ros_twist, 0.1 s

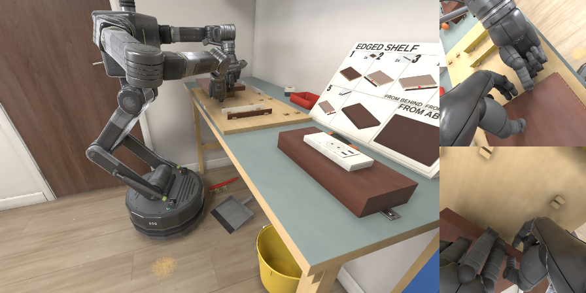R 396 -58 918, -23 94 -26, 11 -24 -96, 8, tips 17 31 106, 18 63 108, 6 45 63, -10 43 56, -22 41 51. L 434 -32 940, -12 32 -94, -34 88 34, 43, tips 15 -18 125, 24 -76 125, 7 -75 126, -10 -40 66, -21 -39 60. Base. Camera 477 -1009 1147, -8 87 -49, 100 7 -3

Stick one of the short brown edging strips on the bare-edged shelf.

right_twist: {linear: {x: 0.000, y: 0.000, z: 0.000}, angular: {x: 0.00, y: 0.00, z: 0.00}}
right_gripper: {position: 0.000}
right_thumb: {thumb_x: 0.000, thumb_y: 0.000, thumb_z: 0.000}
right_index: {index_x: 0.000, index_y: 0.000, index_z: 0.000}
right_middle: {middle_x: 0.000, middle_y: 0.000, middle_z: 0.000}
right_ring: {ring_x: 0.000, ring_y: 0.000, ring_z: 0.000}
right_little: {little_x: 0.000, little_y: 0.000, little_z: 0.000}
left_twist: {linear: {x: 0.001, y: 0.005, z: 0.000}, angular: {x: 0.00, y: 0.00, z: 0.00}}
left_gripper: {position: 0.043}
left_thumb: {thumb_x: 0.000, thumb_y: 0.000, thumb_z: 0.000}
left_index: {index_x: 0.000, index_y: 0.000, index_z: 0.000}
left_middle: {middle_x: 0.000, middle_y: 0.000, middle_z: 0.000}
left_ring: {ring_x: 0.000, ring_y: 0.000, ring_z: 0.000}
left_little: {little_x: 0.000, little_y: 0.000, little_z: 0.000}
cmd_vel: {linear: {x: 0.000, y: 0.000}, angular: {z: 0.00}}
